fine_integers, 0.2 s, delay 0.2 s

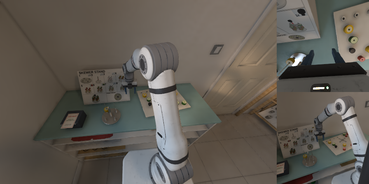R 570 158 136, 0 0 -100, 0 -100 0, 62. Base. Camera 6 143 671, 72 -6 -69, -9 -100 0
57010,15849,13624,-31415,-21,13,6156,0,0,0

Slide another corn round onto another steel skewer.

61336,6255,12006,-31356,1587,5,6156,-5,3,1
